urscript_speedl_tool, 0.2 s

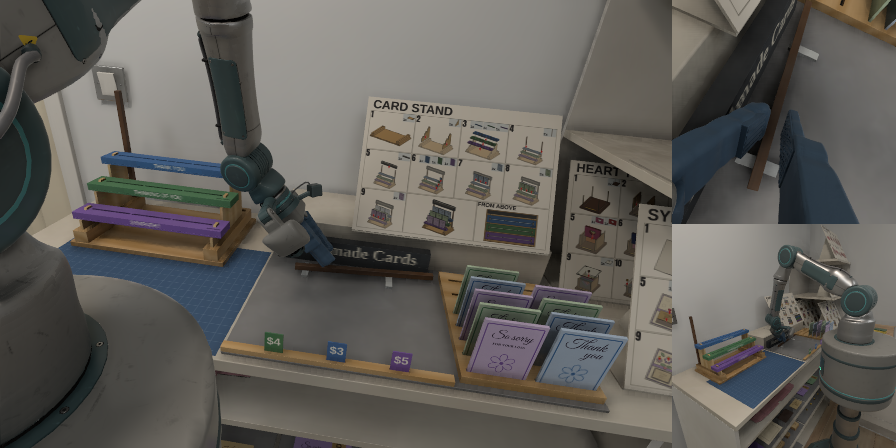R 12 425 687, 64 77 1, 1 1 -100, 16. Base. Camera 478, 4 45 89, 100 -8 0

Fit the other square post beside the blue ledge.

speedl(in_tool([0.000, -0.002, -0.001, -0.01, 0.01, -0.01]), a=5)
rq_move(209)
set_base([0.000, 0.000, 0.00])
